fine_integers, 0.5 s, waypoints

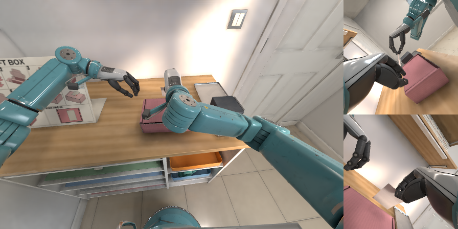R 546 -15 193, 67 0 -74, 74 0 67, 0, tips 15 41 123, 20 51 124, 4 51 124. L 564 145 153, 0 -42 -91, 0 91 -42, 10, tips 15 -34 125, 21 -59 126, 4 -60 126. Base. Camera 167 -3 452, 67 -3 -74, -4 -100 0
54594,-1457,19299,17921,17948,6880,0,1510,4064,12289,1957,5099,12383,365,5132,12356,56373,14469,15272,-35,-30650,6790,1001,1543,-3448,12469,2072,-5911,12573,425,-5986,12554,0,0,0

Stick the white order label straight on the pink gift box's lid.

52462,-1428,14888,17921,17941,6884,0,1652,5270,11813,1960,4021,11895,464,4719,12169,56362,14377,15286,-34,-30650,6788,982,1552,-3450,12473,2068,-5904,12573,425,-5978,12556,6,-12,0
